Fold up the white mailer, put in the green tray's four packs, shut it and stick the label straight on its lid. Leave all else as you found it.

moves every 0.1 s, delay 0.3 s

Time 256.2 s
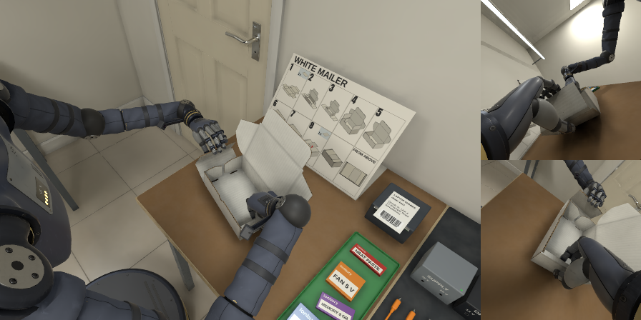C548 R513687357502600502452499587000t516533622i518551620m506546560r490543556l478541551e484656274 L480677412545553428472585545071t515497625i521410626m504412625r487409622l473410609e386658426

Lt501479499i500510500m500501499r500502500
L503502501t502463495i500517499m500504499r500504500l500499500
Lt503459492i499520498m500509498r500506500l501503500
Lt503460490i499524496m500513497
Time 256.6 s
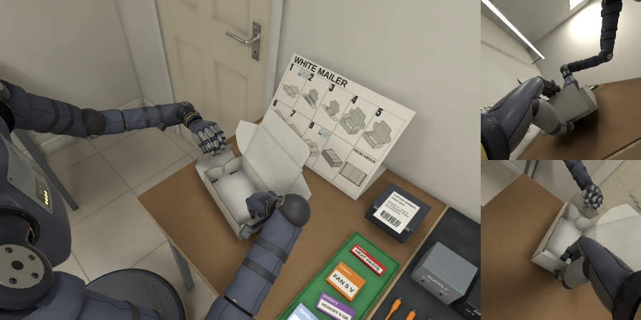C548 R513687357502600502451499587000t516533622i518551620m506546560r490543556l478541551e484656274 L479679413545553428472585545061t515493624i521416625m504418625r488408621l472417609e387658426

R499521499 Lt503461490i499526496m500513498r500506500l500506501
Lr500506500l500506501
Lt503460489i499523496m500510498l500506501
hold
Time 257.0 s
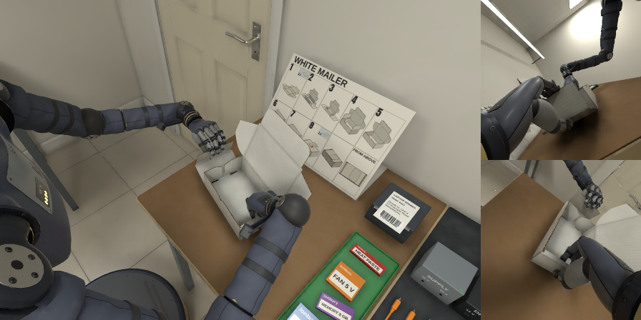C548 R513687357502600502451499587000t516533622i518551620m506546560r490543556l478541551e484656274 L479679413546553429471584545054t515489625i521418625m504421625r488413621l473416609e386658426

Lt502465492i499518497m500507498l501504501
Lt501485499i500507500m500503500r500501500l500502500
L504503501499500501500t500500501i500499500m500499500r500499500l500499500
L504502501t500501500i500498500m500498500r500498500l500498500
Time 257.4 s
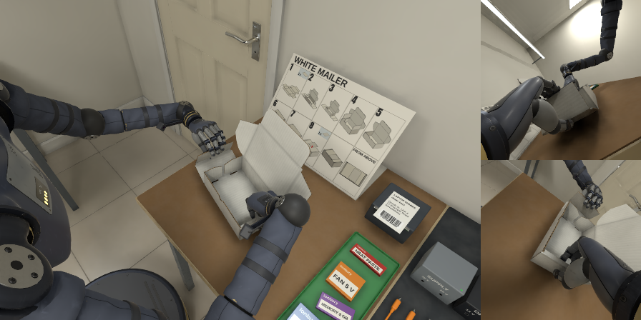C548 R513687357502600502451499587000t516533622i518551620m506546560r490543556l478541551e484656274 L479679413546554429472584545054t515490624i521420625m504423625r487416622l472417609e386658426

L503500501i500499500m500499500
L503496501500501502500t500500499i500499500m500499500r500498500l500498500
L503494501502501503500t500504500i500496501m500494500r500494500l500494500e496495507
L503490501504500503500t500511499i500487500m500484499r500486500l500490498
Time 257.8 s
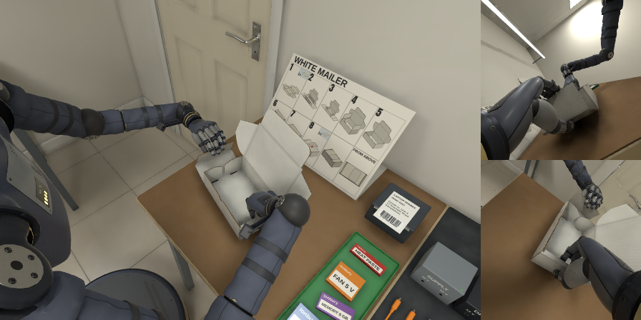C548 R513687357502600502451499587000t516533622i518551620m506546560r490543556l478541551e484656274 L479679413546553429471585545060t515493625i521416625m504420625r487414622l473417609e386658426

L503488502505500504500t500517499i500481499m500475498r500484500l499484495
L502488503506500504500t500516498i500483498m500474498r500490500l500484493
L502490503506500504500t500509499i500492499m500488500r500493500
L502495503i500498500m500498501l500496497
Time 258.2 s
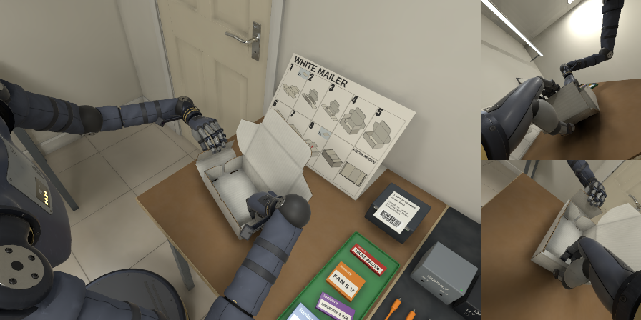C548 R513687357502600502452499587000t516533622i518551620m506546560r490543556l478541551e484657274 L479675413544558431468582549078t515501624i521407626m504409625r487403622l473409608e384657428

Lm500503501
Lt500499500l499500500
L503502501m500501500
Lt500497501i500503501m500503500r500502500l500502501
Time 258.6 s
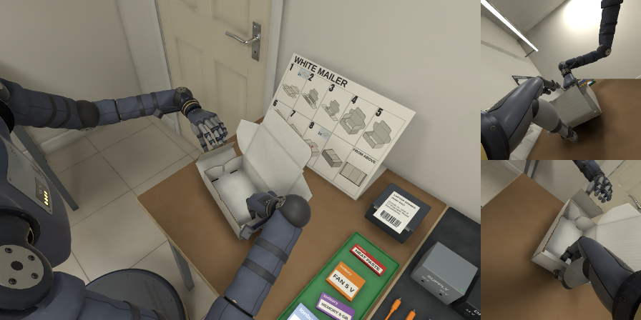C548 R513687357501600502452499587000t516533622i518551620m506546560r490543556l478541551e484657274 L479671414541564435465577554096t515513623i521395624m504392625r487393622l472396602e382654431

R499517499 L502501503t500490502i500505501m500512501r500511500l501508504
R499513499499501503500t504531486i503484492l500501499 L501501506499501500500t500487501i500507500m500513500r500511500l501508504
R499509499t503525491i502490496 L500502509498501499500t500486501i500508500m500512500r500511499l500508504
R499505499t502518494i501494498m500500502 L497505510498500499500t500490500i500507499m500511500r500511500l500512504
R500502498501500503500t501508498i500497499m500500501 L495508511498501499500t500489500i500509499m500512500r500512500l500513503
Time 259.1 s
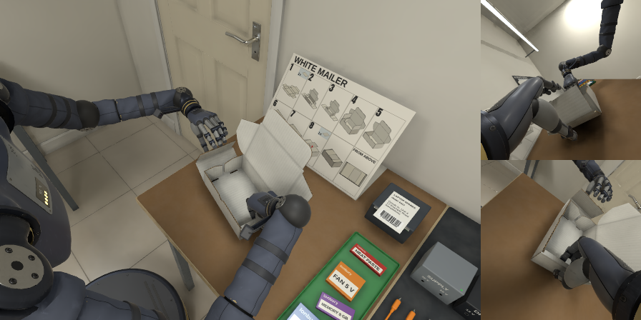C548 R513687357501600502452499588000t516533622i517551620m506546560r490543556l478541551e484657274 L479671414542564435465577554090t515506624i521401626m504400626r487400622l472400604e382654432

R500499498503500503500t500499499i500499499m500500499l500499501 L494512511498502499500t500489500i500510500m500512500r500512500
R500497497506500504500t500498499i500500499m500500499 L497515507t500490500i500511500m500507500r500510500l500506500
R501494497508500505500 L498517503t500497500i500510500m500505500r500505500l500505500
R501494497509500505500t500501500 L499512501t500498500i500504500m500504500r500503500
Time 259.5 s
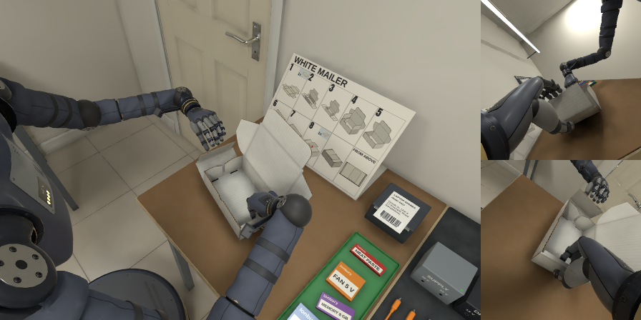C548 R513686356499600502452498588002t515533623i517553621m506546561r490543555l478542550e484657274 L477673419542561433467579552062t515491625i521412625m504416625r487415622l472415609e383654431

R501496498510500505500t500499501i498511504m500498507r500498506l501498505 Lt500500499m500501500
R501498499507500504500t500503501i498509504m500497513r500497510l501498508 L500501500500500500500t500490498i500505499m500503499
Rt501508499i500502502m500498509r500498506l501499505 Lt500499500i500502500m500501500
Rt500498501i499504501m500500508r500499505l501500504 Lt500492499i500506499m500503499
